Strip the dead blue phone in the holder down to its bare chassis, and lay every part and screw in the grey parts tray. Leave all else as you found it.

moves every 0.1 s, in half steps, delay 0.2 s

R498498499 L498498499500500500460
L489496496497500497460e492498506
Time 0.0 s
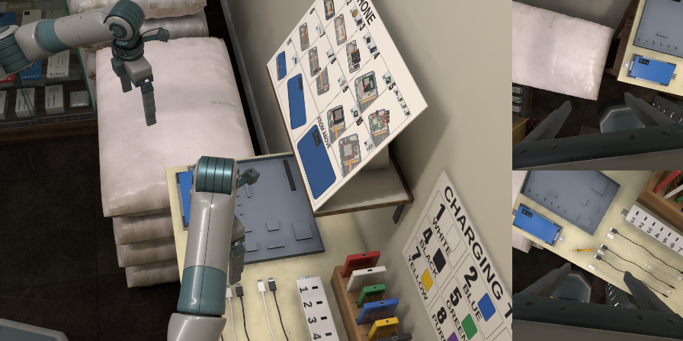C552 R487761394500600500556500417128e473729318 L431765503500600500556500417128e353731514

L476494490494500494460e469496517
L451492482485500489460e431488537
L423490471474500483460e388492552
L400488463464500476479e352492561
L387484459458500474500e337510556
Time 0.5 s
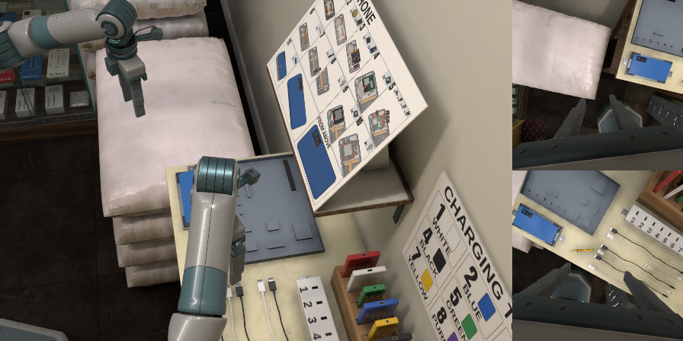C552 R488762394500600500556500417128e473729318 L427764501504600496556495417046e349731516

L380482455455500471500e323526548
L377482452453500470500
L376482449453500470500
L376480449453502470500
L381480453454502473500e318540496
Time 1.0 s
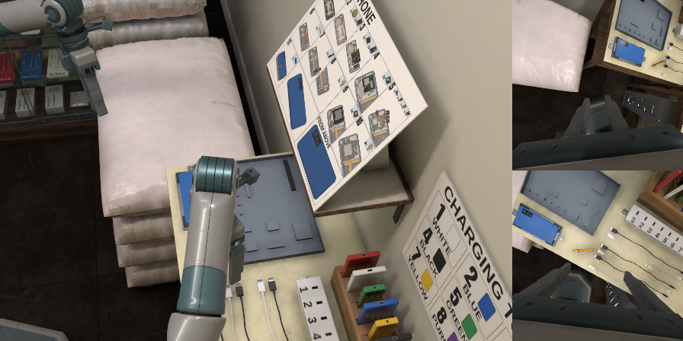C552 R487761394500600500556500417128e473729318 L405762494522593470552463423036e318732527

L385480458456502473500
L402484466463502478500
L426486474472500483500
L453490483482500490500
hold
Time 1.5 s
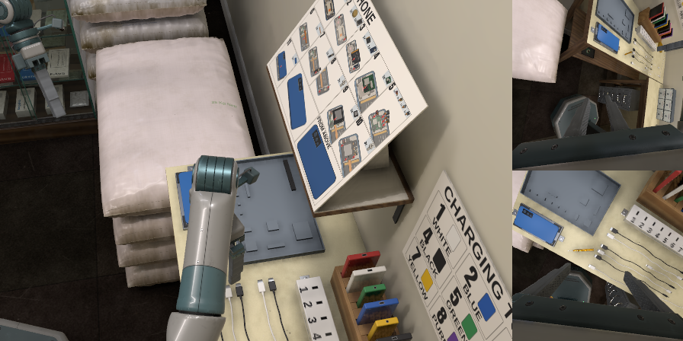C552 R487761394500600500556500417128e473729318 L384759486537575446542434437036e282739527

hold
hold
hold
hold
hold
hold
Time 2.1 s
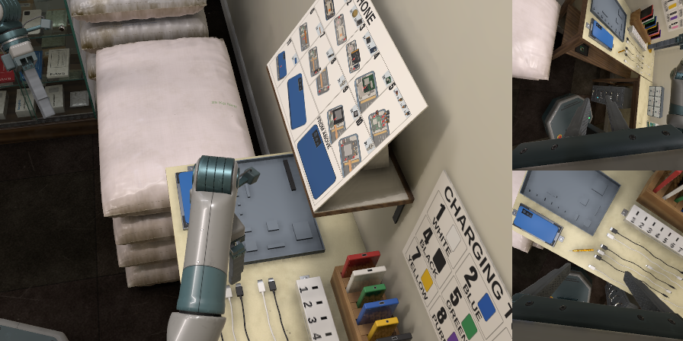C552 R487761394500600500556500417128e473729318 L380758485539571441540429441036e273738525

L499496496
L497496495
hold
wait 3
B502503497
B508510490
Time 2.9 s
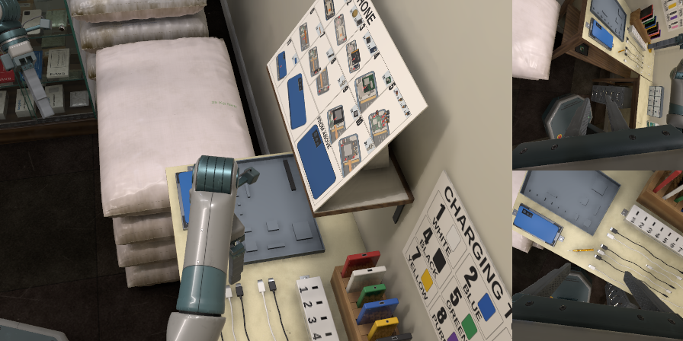C552 R487761394500600500556500417128e473729318 L379758484539571441540429441036e272738525

B516519481
B524529472
B531537463
B536543457
B540547453
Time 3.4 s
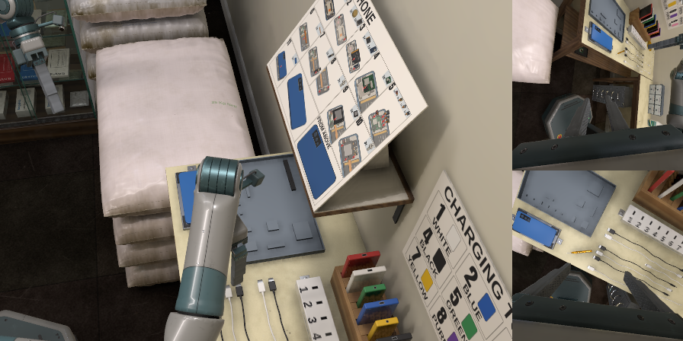C552 R490761394500600500552500414128e471729320 L386757490536571440537430439036e282738536

B542549450
B542549449
B540547451
B537544456
B532538462
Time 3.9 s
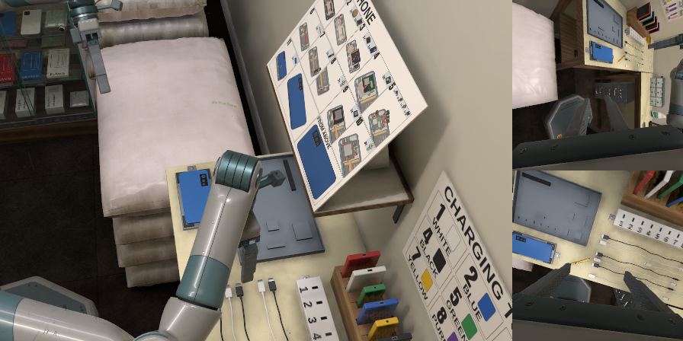C552 R498761397500600500536500407128e467729325 L413758509525571434526429434036e318738572

B526531469
B518522477
B510513487
hold
hold
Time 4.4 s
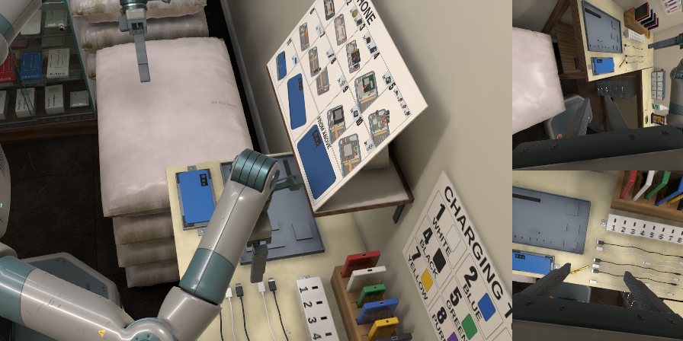C552 R504761397500600500523500403128e464729330 L435758519516571431517429431036e349738594

hold
hold
hold
hold
hold
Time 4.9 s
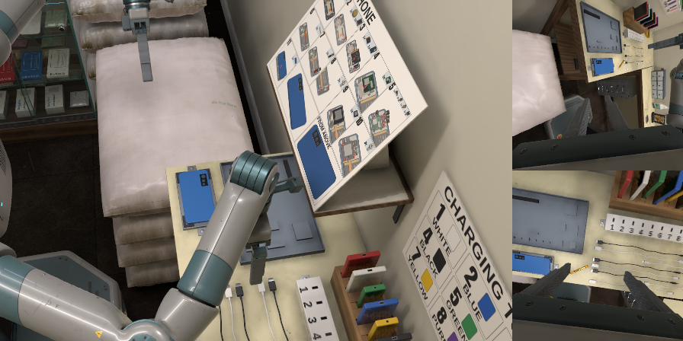C552 R504761396500600500523500403128e464729330 L435757519516571431516429431036e350738596

hold
hold
hold
R496500501500506500460
R493500502500514500460e499488497 Le504504499
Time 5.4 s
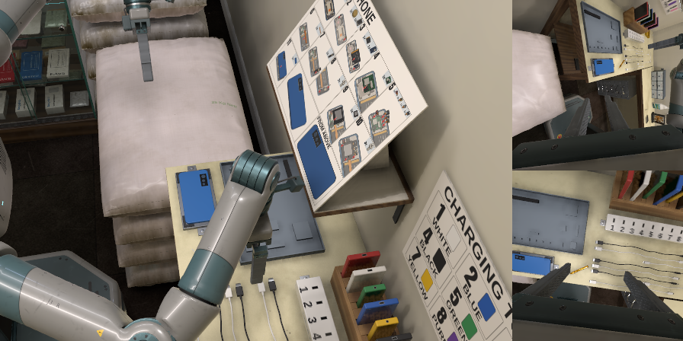C552 R504761397500600500523500403128e464729331 L436758519516571431516429431036e350738596

R488502505500530500460e499474491
R485502508500546500460e494454487
R479504512500564500460e491444482
R476506515500580500460e490434484
R474508517500592500468e488428486
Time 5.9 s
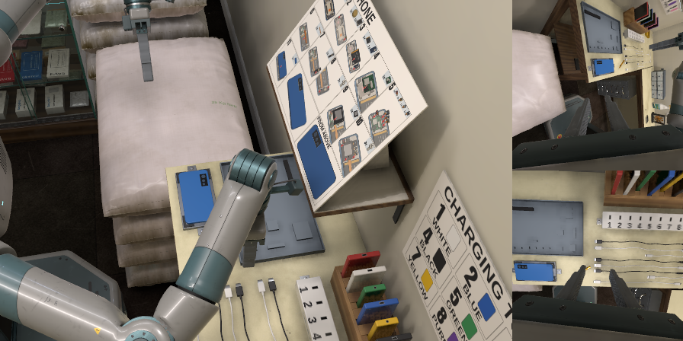C552 R503762398500600499506499400047e463726329 L436758519516571431516429431036e350738596

R474510517502598501500e490444491
R472510516503600499500
R469508517503600499500
R469508519500600500500
R469508519500600500500
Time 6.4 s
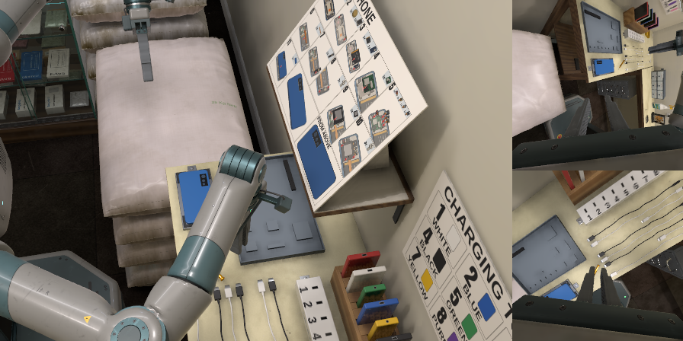C552 R498764401500600500447500416015e461714327 L436758520516571431516429431036e350738596

R470508520500600500500
R471508518502600501500
R472508516502600501500e502492507
R472510516502600501500
R474510517500600500500
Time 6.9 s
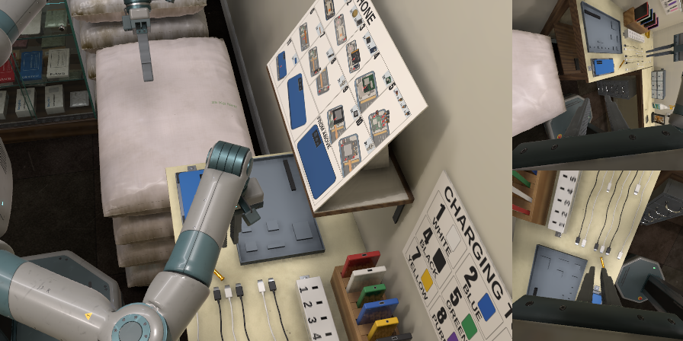C552 R492766405500600500405500468015e461713328 L436758520516571431516429431036e350738596

R473512519500600500500
R472510520500600500500
R470508520500600500500
R469508519500600500500
R469508519500600500500e503490509
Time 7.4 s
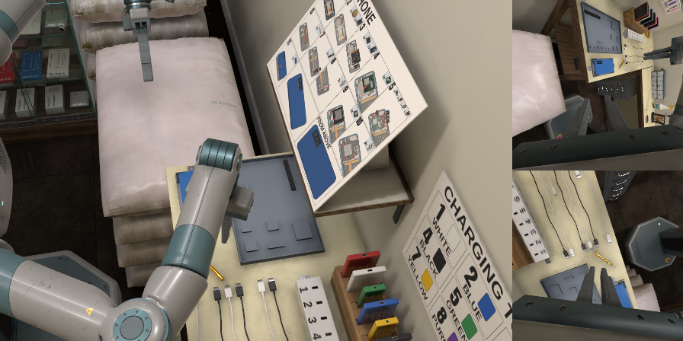C552 R487768409500600500406500535015e462712329 L436758520516571431516429431036e350738596

R469508517500600500500
R471508518501602498500
R472510516501600498500
R472512516500600500500
R474512517502600501500
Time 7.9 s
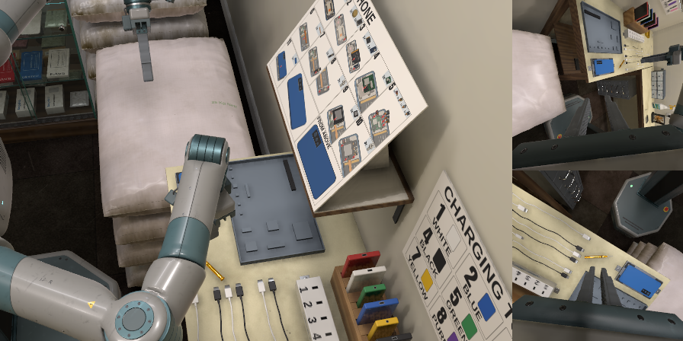C552 R482770413500600499449500586015e463710331 L436758520516571431516429431036e350738596

R475512517502600501500
R476514515500600500500e504492514
R477516513500600500500
R479516512500600500500
R480520510500598500500
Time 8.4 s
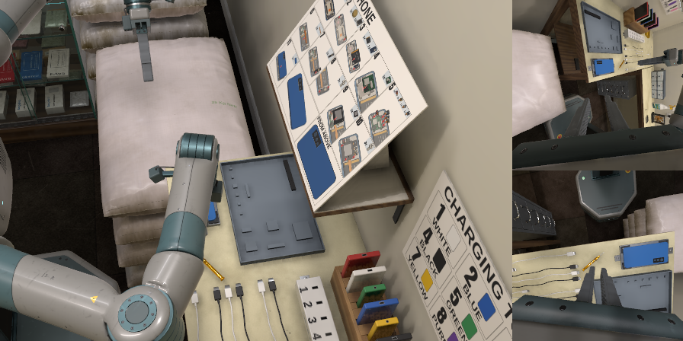C552 R477773417500600500514500599015e463709333 L436758520516571431516429431036e350738596

R479528512500584500500e508518509
R477540513500566500500
R477560512500542500500
R482576509
R488580505
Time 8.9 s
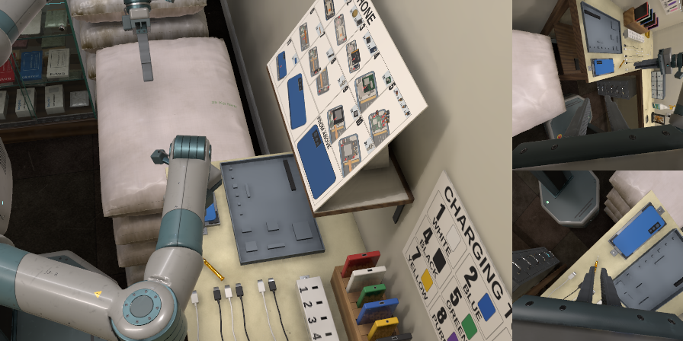C552 R473779420500600500566500575015e464710335 L436758520516571431516429431036e351738596

R493572502
R496548501
hold
hold
R497502497
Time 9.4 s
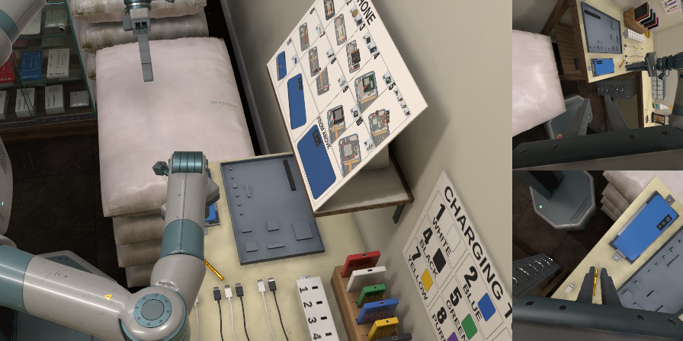C552 R471792421500600500571500571015e466718337 L436758520516571431516429431036e350738596

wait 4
R499498497
R497496495
hold
hold
R499498497
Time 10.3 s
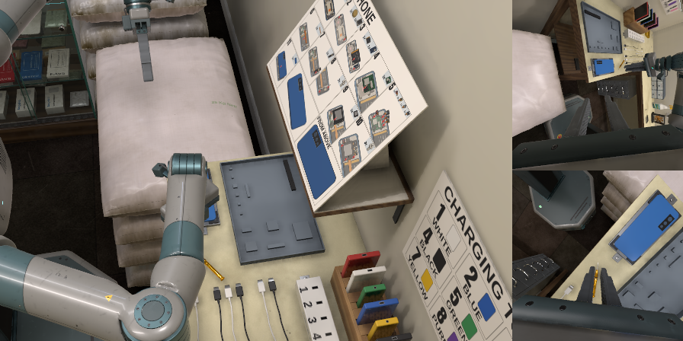C552 R471793421500600500571500571015e466719337 L436758520516571431516429431036e350738596

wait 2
R498520499
R498542499
R500560500
R502566501
R502556501503500499500
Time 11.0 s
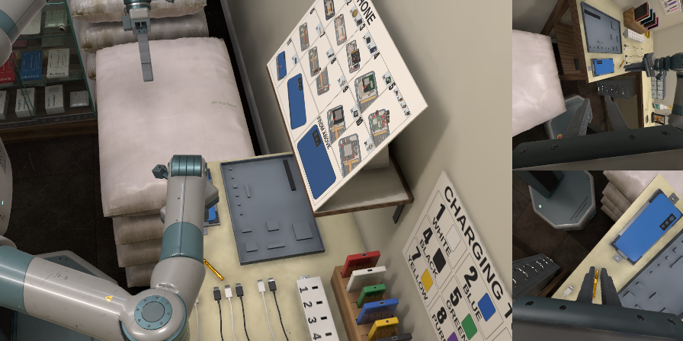C552 R471795421500600500571500571015e466720337 L436758520516571431516429431036e350738596

R500544500
R498528499
R498516499
hold
hold
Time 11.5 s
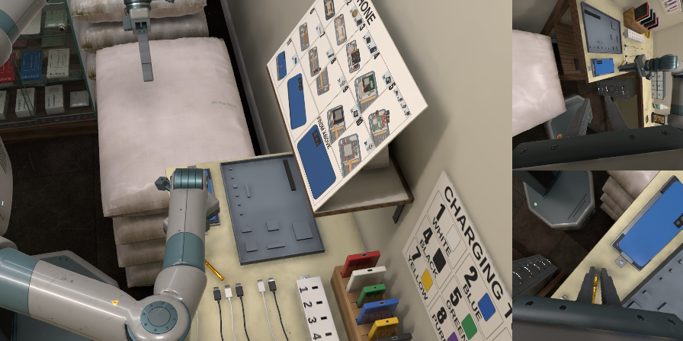C552 R472805421500600500571500571015e466727337 L436758520516571431516429431036e350738596

R499500497
R499500497500500500486
hold
hold
hold
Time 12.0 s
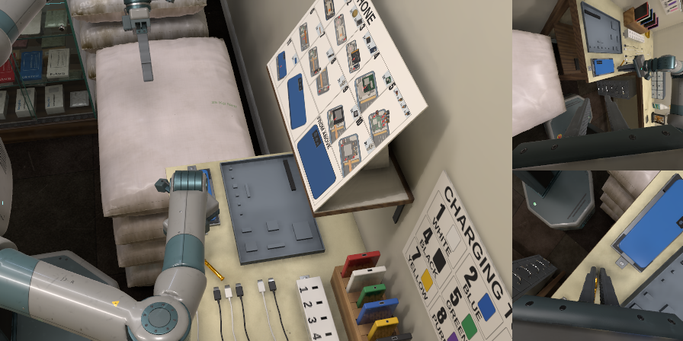C552 R471807421500600500571500571001e466728337 L436758520516571431516429431036e350738596

R499496497
R499492497
R499482497
R498472499
R498464499e500476500
R499460497e500474500
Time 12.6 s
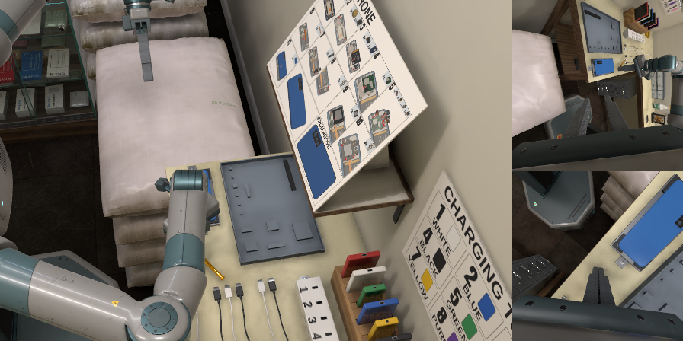C552 R472805421500600500571500571001e466727337 L436758520516571431516429431036e350738596

R499466497e500478500
Re500486500
hold
R499496497
hold
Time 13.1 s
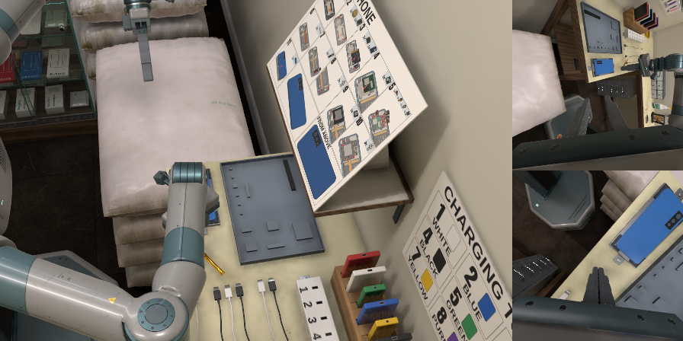C552 R472799421500600500571499571001e466723337 L436758520516571431516429431036e350737596

hold
R495486496502490501500
R491474495506476500500
R487454489513456500500
R482438486519440500500
R479428481523428499500
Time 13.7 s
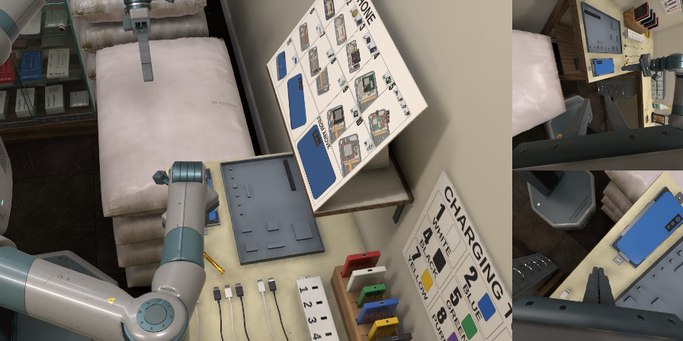C552 R471798421500600501568499574001e466722336 L436758520516571431516429431036e350738596

R477424480526422498500
R478428482527420496500
R480432485527420494500
R482442492526418490500
R484452499528418486500
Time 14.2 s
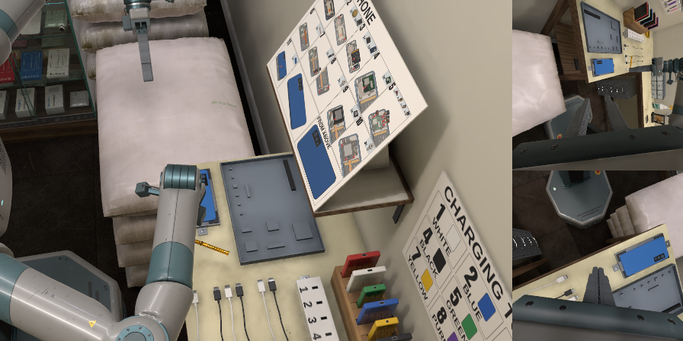C552 R467785418497599515528486595001e460719323 L436758519516571431516429431036e350738596

R484464505528420484500e477514461
R485472514531420483500e480516466
R487482521532422479500
R486492531533422477500
R486502537532424473500
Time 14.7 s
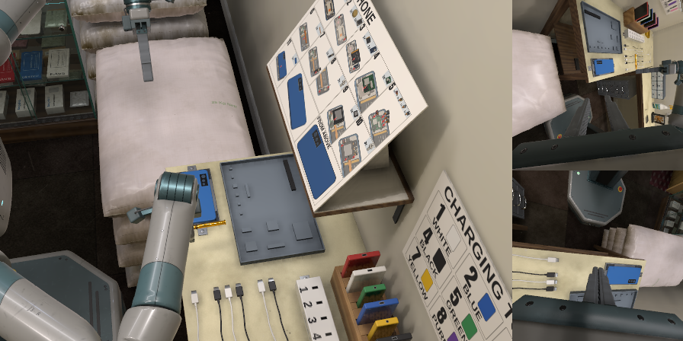C552 R464776418493595531473468591001e455721314 L436758519516571431516429431036e350738596

R485510546533426471500 L499498496
R487512553534426467500 L506498481
R488516557535428465500 L515496461
R490516562535428463500 L529492430
R492516565536430461500e508548520 L540490402
